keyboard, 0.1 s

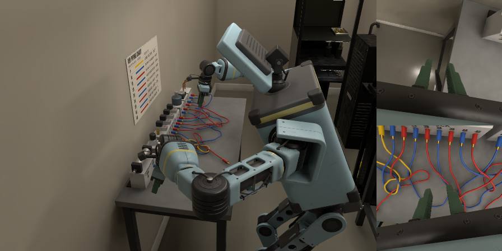R 35 731 1584, -21 98 -2, -11 0 99, 28. L -152 767 922, -32 95 7, 22 0 97, 28. Base. Camera 916, -2 48 88, 100 4 0

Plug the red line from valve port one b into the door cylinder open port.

R> d7 f6 s19 k1 q7 j1 L> a3 r5 s24 l1
